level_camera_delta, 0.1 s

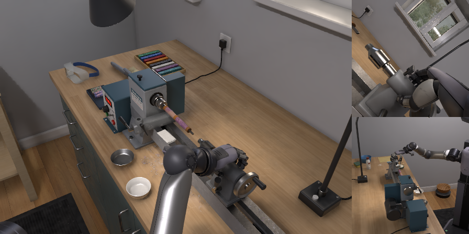R 136 592 568, 34 91 22, 77 -41 50, 36, tips 16 16 104, 19 64 106, 3 64 105, -10 65 102. Camera 817, 0 60 80, 100 0 0

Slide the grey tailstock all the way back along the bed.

R531500452500501500485t497525493i498484496m500491498r500497500
